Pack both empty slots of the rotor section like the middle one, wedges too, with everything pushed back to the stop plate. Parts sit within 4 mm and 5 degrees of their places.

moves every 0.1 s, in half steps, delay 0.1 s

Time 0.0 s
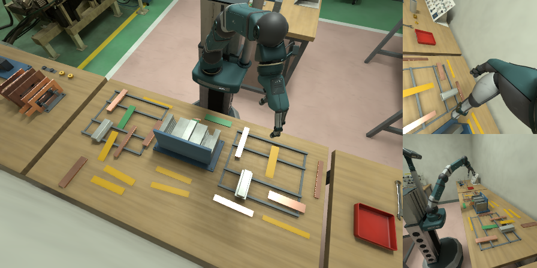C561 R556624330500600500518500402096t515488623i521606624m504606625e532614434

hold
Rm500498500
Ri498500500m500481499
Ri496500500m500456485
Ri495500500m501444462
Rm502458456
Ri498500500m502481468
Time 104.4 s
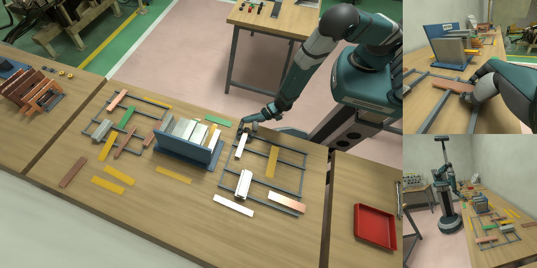C561 R556707359470570435408498539011t515527624i515562625m506543574e607586387

R500482500t502525491i504478491m500500497
R496464499t502524492m500500497
R487440498501500502500t503524492m500500497
R473420496
R460410494501500502500m500500497
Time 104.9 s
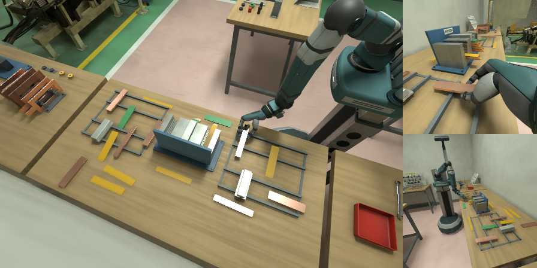C561 R555701359470570435408497539010t514528624i515562625m506544569e609580388

R452410495503500503500
R446410495m500500497
R448414494501500504500
R454426496501500504500t505524492m500500497
R468444498
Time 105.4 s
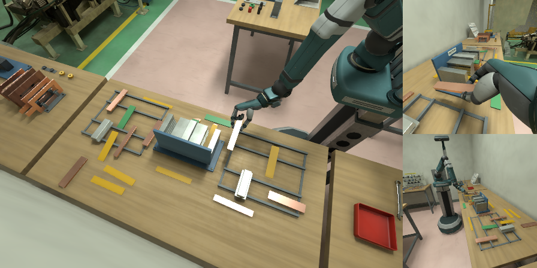C561 R542679357469570436408495539010t514528624i515562625m506544565e619564393

R481466500501500502500
R494486500m500501499
hold
hold
B501500500
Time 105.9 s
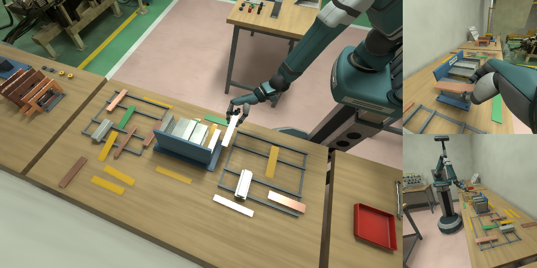C561 R538671357468571437408493539010t515528624i515562625m506545563e621561394

B510500501
B524500501
B538500502
B541500502
B533500502
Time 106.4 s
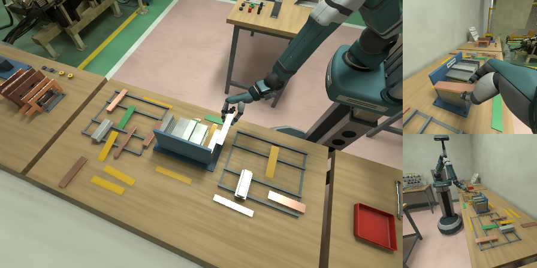C561 R530671360468571437408493539010t515528624i515562625m506545563e614561398

hold
hold
hold
hold
hold
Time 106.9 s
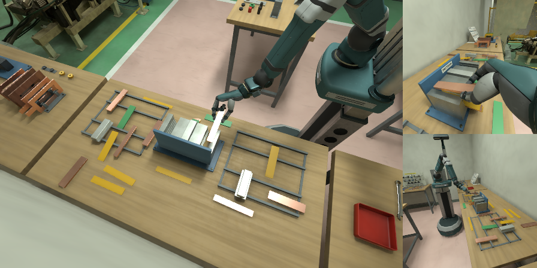C561 R523671362468571437408493539010t515528624i515562625m506545563e606561400

hold
hold
hold
hold
R486508503502500499500
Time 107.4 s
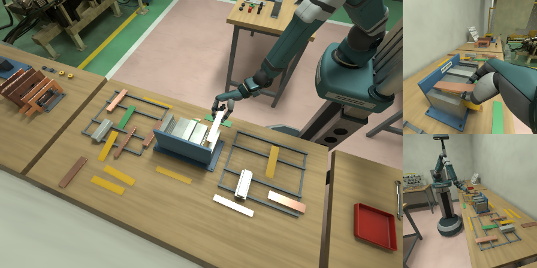C561 R523671363468571437408493539010t515528624i515562625m506545563e606561400

R474516504506500498500
R472516505506500498500
R482510504504500499500
R492502503
R497500503
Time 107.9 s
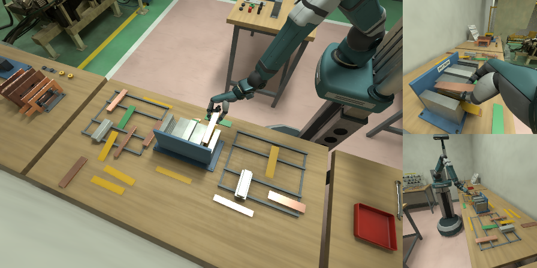C561 R518675363469573439408493538010t515528624i515562625m506545563e603564400

R499500503500500500500
hold
hold
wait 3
R501500497502498499500
R503504497
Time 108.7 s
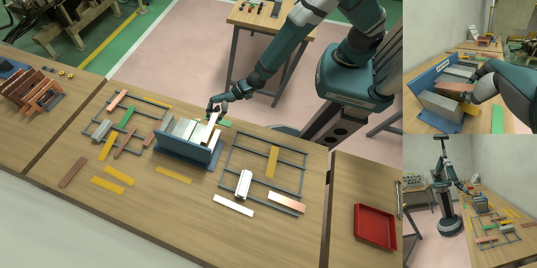C561 R517675364469574440408493538010t515528624i515562625m506545563e603564401

R503526497498500501500
R502548499495502504500
R502560499493502504500
R503558501492504503500
R503540501494504502500
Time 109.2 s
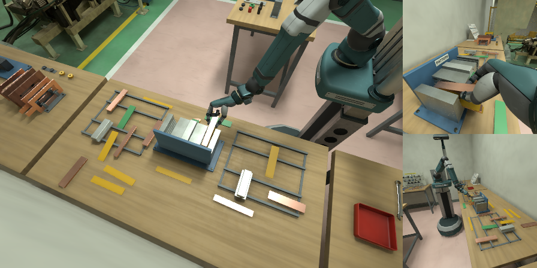C561 R518684363468572439408492538010t515528624i515562625m506545563e598571399

R503518501494502502500
R502504499499500503500t505525491i504479492
R502502499502498499500
R502500499504498499500
R502498499504498499500
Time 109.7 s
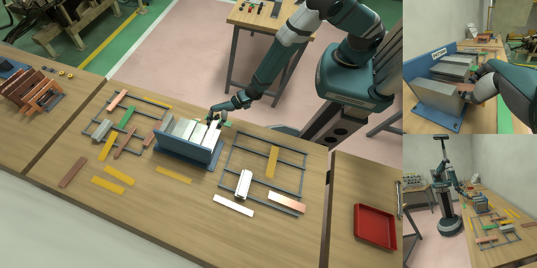C561 R518690363467571437408492540010t516529624i517562625m506545563e595576398

R502498499506498498500
R500500500506496498500
R502508499502498499500
R502514499497500499500
R502518499495502497500
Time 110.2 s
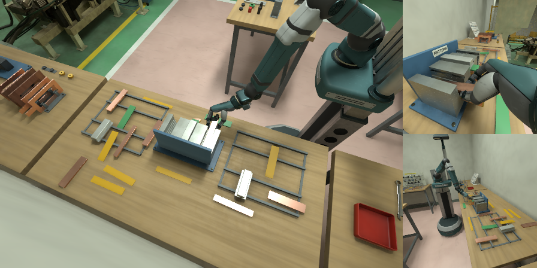C561 R518690363469573440408492537010t517529624i517563626m506545563e595576398

R500516500496504495500
R498516501501502489500
R496514501504500486500
R498508501505500490500
hold
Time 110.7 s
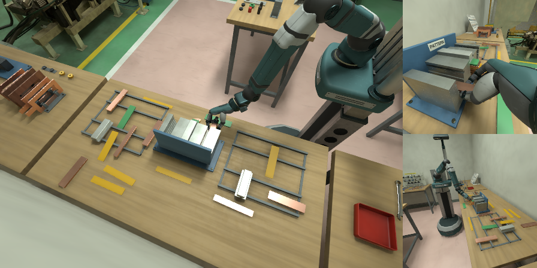C561 R518695363473575440408499539010t517529624i518563626m506545563e594578397

hold
R500500500500500500500t502518495i501483494
Rt501506498i500494498
Rt500499500i500501500
Rt500497500i501503500
Rt500495500i501505500
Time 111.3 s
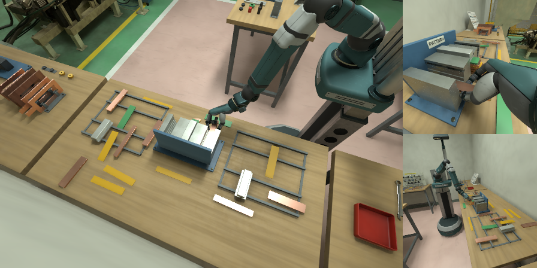C561 R518696363475576440408500539012t517528624i517564626m506545563e594578397

Rt500491500i500511500m500499505
Rt499493500i498509500m500499506
Rt499496500i498505500m500500507
Rt499500500m500500506
Rm500500505
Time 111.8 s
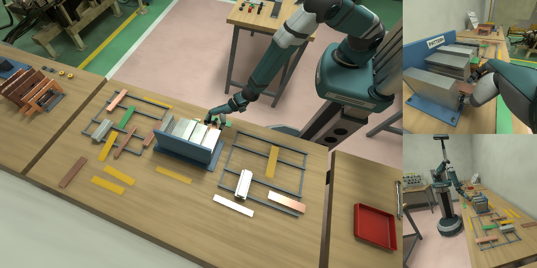C561 R518696363475576440408500539025t516519624i516574626m506544568e594578397

Ri499500500
Rm500500502
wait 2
R502500506
R511500526500504500500
R521498550500508500500
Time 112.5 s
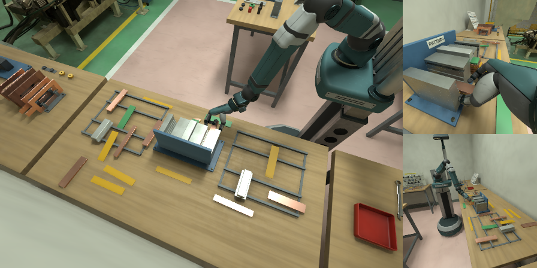C561 R518696364475576440408500539024t515520624i515574626m506544574e594578398

R531498576500512500500
R540498582500514500500
R551498551500508500500
R554496510500500500500
R532496477500494500500
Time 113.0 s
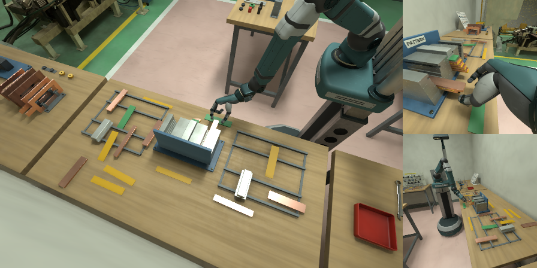C561 R526695379470576442412500547024t515520624i515574626m506544574e595574404

R503498465500492500500
R489500466
R489496474500496500500
R494496481500496500500
R493496485
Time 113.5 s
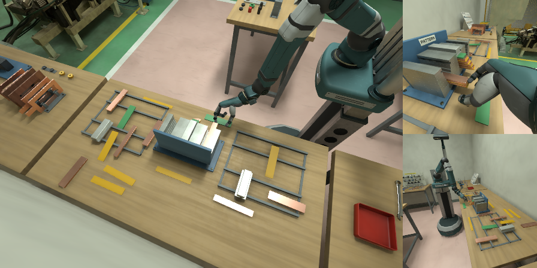C561 R529695372472576441409500542024t515520624i515574626m506544574e596573401

R494498489i501499499
R497500492
R501500496
hold
hold
